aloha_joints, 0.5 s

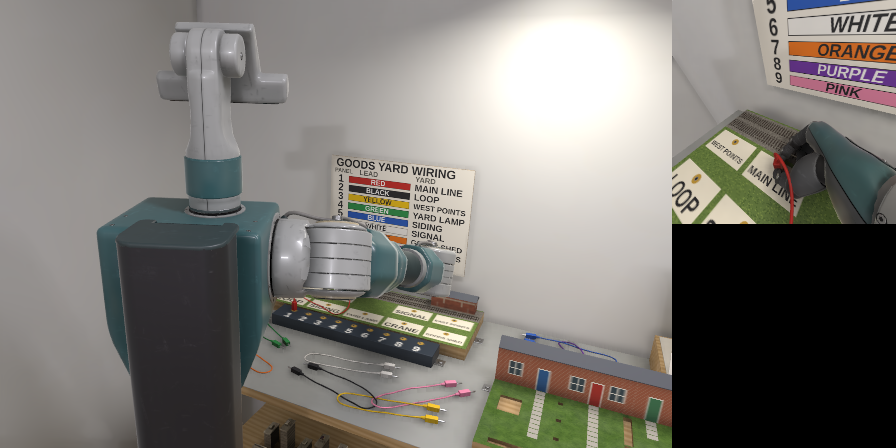R joints 66 33 -81 48 107 -28 17, 750 -163 47, 7 63 -77, 99 -16 -4, 0, tips 15 36 123, 19 57 125, 7 45 63, -10 43 56, -22 42 51. Torso joints 728. Camera -616 -199 675, 95 4 -30, 5 -100 2
[1.148, 0.584, -1.410, 0.836, 1.875, -0.487, 0.301, 0.00, 0.015, 0.036, 0.123, 0.019, 0.057, 0.125, 0.007, 0.045, 0.063, -0.010, 0.043, 0.056, -0.022, 0.042, 0.051, 0.728]

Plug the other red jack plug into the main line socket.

[1.132, 0.566, -1.397, 0.806, 1.884, -0.488, 0.270, 0.00, 0.017, 0.057, 0.115, 0.020, 0.034, 0.115, 0.007, 0.045, 0.063, -0.010, 0.043, 0.055, -0.022, 0.042, 0.051, 0.728]
